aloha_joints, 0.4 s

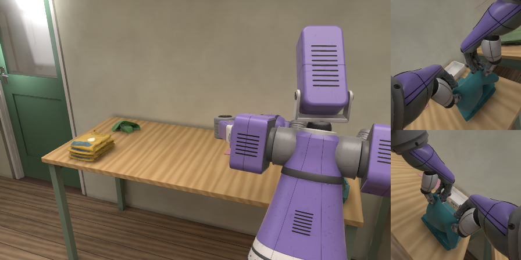R joints 70 49 -54 144 37 -84 60, 406 -75 199, 10 14 -99, 94 31 14, 2, tips 16 43 122, 22 60 125, 4 59 125, -13 55 122. L joints 96 39 -82 138 35 -85 78, 418 16 199, 12 -9 -99, -94 31 -14, 5, tips 16 -42 122, 22 -62 125, 4 -62 124, -13 -58 122. Torso joints 453. Base. Camera -906 -33 879, 84 37 -39, 40 -92 -1
[1.675, 0.684, -1.436, 2.403, 0.605, -1.489, 1.368, 0.05, 0.016, -0.042, 0.122, 0.022, -0.062, 0.125, 0.004, -0.062, 0.124, -0.013, -0.058, 0.122, 1.213, 0.861, -0.935, 2.507, 0.638, -1.471, 1.050, 0.02, 0.016, 0.043, 0.122, 0.022, 0.060, 0.125, 0.004, 0.059, 0.125, -0.013, 0.055, 0.122, 0.453, 0.000, 0.000, 0.000]

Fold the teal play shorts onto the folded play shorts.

[1.670, 0.686, -1.435, 2.312, 0.637, -1.423, 1.317, 0.00, 0.017, -0.054, 0.117, 0.021, -0.052, 0.122, 0.004, -0.058, 0.123, -0.013, -0.058, 0.121, 1.244, 0.832, -0.963, 2.414, 0.655, -1.450, 1.013, 0.00, 0.017, 0.055, 0.117, 0.021, 0.049, 0.121, 0.005, 0.055, 0.123, -0.013, 0.055, 0.122, 0.454, 0.000, 0.000, 0.000]
